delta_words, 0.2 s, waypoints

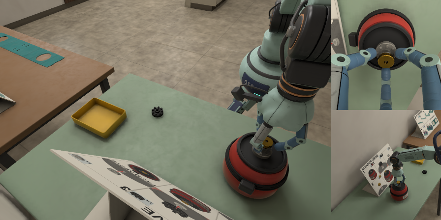R 219 382 269, 0 100 0, 83 0 56, 37, tips 0 -27 147, 23 13 146, -23 13 147. Camera 537, -3 71 70, 100 4 0

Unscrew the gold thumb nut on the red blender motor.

R right 0 cw 19 open 1t500499500i500500500m500500500
